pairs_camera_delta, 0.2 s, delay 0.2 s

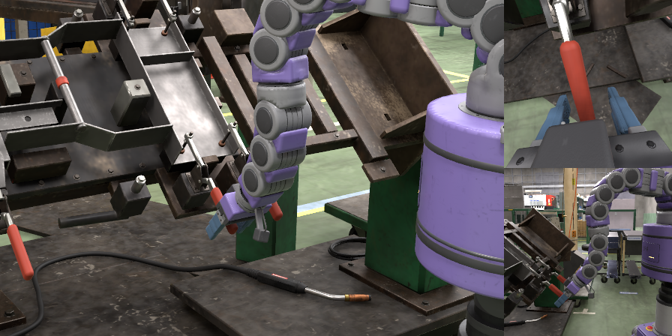R -56 129 1794, -41 53 74, 82 -15 56, 60. Camera 1314, 2 -95 -30

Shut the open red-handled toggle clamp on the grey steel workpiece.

position x=+10 y=-33 z=-26 rotation rx=-3.7 ry=+0.7 rz=-2.8 grip=+34
